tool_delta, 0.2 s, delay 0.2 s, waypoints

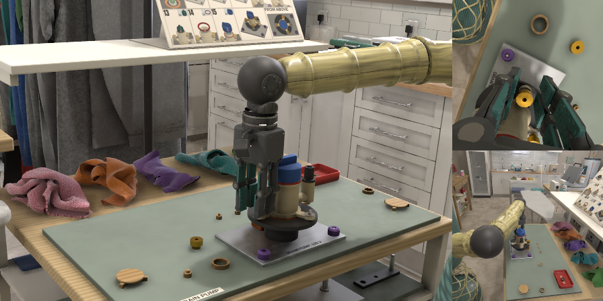R 70 426 1048, 0 100 0, -73 0 69, 32. Camera 533, 1 30 95, 100 -3 0

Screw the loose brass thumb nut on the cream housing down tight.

R499493500500500446500
